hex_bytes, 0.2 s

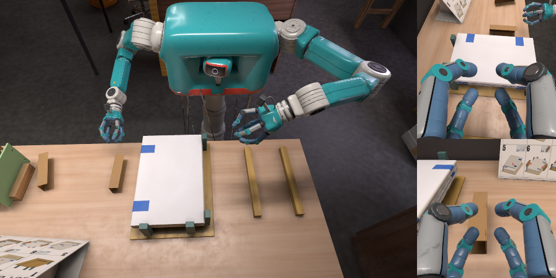R -394 826 565, 5 20 -98, -71 69 10, 32, tips 0 -22 123, 22 0 123, 0 23 123, -22 0 123. L 104 563 416, -83 56 -10, -48 -59 65, 34, tips 0 24 123, 24 0 123, 0 -24 123, -24 0 123. Base. Camera 955, 2 82 57, 100 -2 0

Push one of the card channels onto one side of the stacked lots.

78B86081C80480F809C008008008008008008008008008008008008008037FB802800800800BA6800800800800800800800800800800800800800800800
